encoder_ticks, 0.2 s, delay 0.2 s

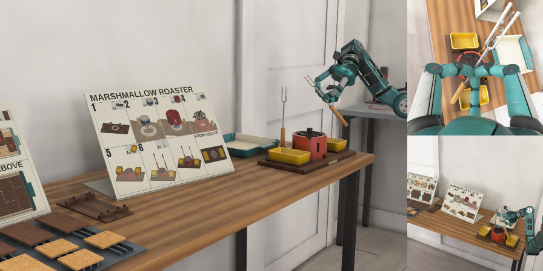R joints 64 27 115 67 -107 88, 431 -353 210, 63 -32 -70, -55 -83 -12, 3, tips 0 -12 136, 6 4 137, -8 5 137. Torso joints 690. Base. Camera 1906 390 408, -74 -64 -20, -65 76 0
2771,2358,3358,2807,830,3053,3,0,-12,136,6,4,137,-8,5,137,690,0,0,2048

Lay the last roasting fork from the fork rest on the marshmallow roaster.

2798,2348,3352,2831,841,2997,0,0,-10,134,2,1,133,-3,2,133,690,0,0,2048
